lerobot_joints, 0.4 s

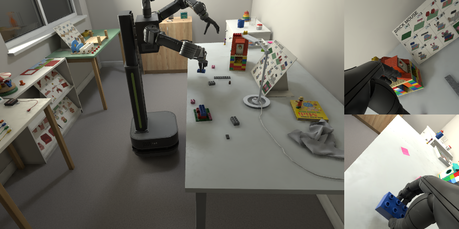R joints 79 49 -107 114 66 -33 9, 439 -86 792, 0 0 -100, 43 91 0, 27, tips 13 18 104, 20 58 105, 5 59 105, -8 34 48, -18 34 43. L joints 116 11 -98 95 79 -81 86, 516 -58 1070, 0 0 -100, -100 0 0, 81, tips 13 10 103, 18 -89 104, 3 -90 105, -11 -90 102, -24 -88 86. Torso joints 668. Base. Camera 104 -1810 1527, 4 84 -55, 99 -8 -6
{"right_j1.pos": 79.1, "right_j2.pos": 48.7, "right_j3.pos": -107.4, "right_j4.pos": 114.3, "right_j5.pos": 66.3, "right_j6.pos": -33.4, "right_j7.pos": 8.7, "right_grip.pos": 34, "right_thumb_x.pos": 12.8, "right_thumb_y.pos": 18.3, "right_thumb_z.pos": 104.3, "right_index_x.pos": 20.2, "right_index_y.pos": 58.2, "right_index_z.pos": 105.4, "right_middle_x.pos": 5.3, "right_middle_y.pos": 58.6, "right_middle_z.pos": 105.4, "right_ring_x.pos": -8.1, "right_ring_y.pos": 34.5, "right_ring_z.pos": 48.2, "right_little_x.pos": -17.8, "right_little_y.pos": 34.2, "right_little_z.pos": 43.4, "left_j1.pos": 116.5, "left_j2.pos": 10.8, "left_j3.pos": -98.2, "left_j4.pos": 95.2, "left_j5.pos": 78.6, "left_j6.pos": -81.0, "left_j7.pos": 86.1, "left_grip.pos": 100, "left_thumb_x.pos": 12.6, "left_thumb_y.pos": 10.3, "left_thumb_z.pos": 103.3, "left_index_x.pos": 17.7, "left_index_y.pos": -89.0, "left_index_z.pos": 104.3, "left_middle_x.pos": 3.3, "left_middle_y.pos": -89.5, "left_middle_z.pos": 105.2, "left_ring_x.pos": -10.5, "left_ring_y.pos": -90.1, "left_ring_z.pos": 102.1, "left_little_x.pos": -23.7, "left_little_y.pos": -87.9, "left_little_z.pos": 85.7, "t1.pos": 667.9, "forward.pos": 0.0, "left.pos": 0.0, "turn_left.pos": 0.0}

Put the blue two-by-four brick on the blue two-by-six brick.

{"right_j1.pos": 80.8, "right_j2.pos": 49.4, "right_j3.pos": -106.7, "right_j4.pos": 115.9, "right_j5.pos": 68.2, "right_j6.pos": -35.0, "right_j7.pos": 8.5, "right_grip.pos": 14, "right_thumb_x.pos": 14.8, "right_thumb_y.pos": 38.3, "right_thumb_z.pos": 99.3, "right_index_x.pos": 19.2, "right_index_y.pos": 48.2, "right_index_z.pos": 103.4, "right_middle_x.pos": 4.6, "right_middle_y.pos": 48.5, "right_middle_z.pos": 101.4, "right_ring_x.pos": -9.0, "right_ring_y.pos": 36.1, "right_ring_z.pos": 46.5, "right_little_x.pos": -17.5, "right_little_y.pos": 34.0, "right_little_z.pos": 43.5, "left_j1.pos": 116.5, "left_j2.pos": 10.8, "left_j3.pos": -98.2, "left_j4.pos": 95.2, "left_j5.pos": 78.6, "left_j6.pos": -81.0, "left_j7.pos": 86.1, "left_grip.pos": 100, "left_thumb_x.pos": 12.6, "left_thumb_y.pos": 10.3, "left_thumb_z.pos": 103.3, "left_index_x.pos": 17.7, "left_index_y.pos": -89.0, "left_index_z.pos": 104.3, "left_middle_x.pos": 3.3, "left_middle_y.pos": -89.5, "left_middle_z.pos": 105.2, "left_ring_x.pos": -10.5, "left_ring_y.pos": -90.1, "left_ring_z.pos": 102.1, "left_little_x.pos": -23.7, "left_little_y.pos": -87.9, "left_little_z.pos": 85.7, "t1.pos": 667.9, "forward.pos": 0.0, "left.pos": 0.2, "turn_left.pos": 0.0}
